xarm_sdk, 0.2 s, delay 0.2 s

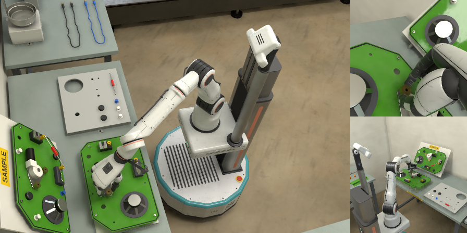R 643 375 57, 0 0 -100, 93 37 0, 9, tips 22 46 176, 22 88 178, 10 64 89, -14 61 79, -31 59 72. Base. Camera 689 1105 1601, -23 -55 -80, -96 26 9
arm.set_servo_cartesian([642.8, 374.5, 57.4, 180.0, 0.1, 111.9])
arm.set_gripper_position(57)
arm.move_thumb(21.6, 45.5, 175.9)
arm.move_index(21.8, 87.8, 177.7)
arm.move_middle(9.5, 64.1, 88.9)
arm.move_ring(-14.4, 60.8, 79.1)
arm.move_little(-31.3, 59.4, 71.7)
base.move(0.0, 0.0, 0.0)

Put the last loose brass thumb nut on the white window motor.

arm.set_servo_cartesian([642.6, 374.5, 54.2, 179.9, 0.0, 111.9])
arm.set_gripper_position(0)
arm.move_thumb(22.6, 51.4, 173.9)
arm.move_index(22.8, 82.7, 175.7)
arm.move_middle(9.5, 64.1, 90.9)
arm.move_ring(-14.9, 60.6, 79.4)
arm.move_little(-31.3, 59.4, 72.7)
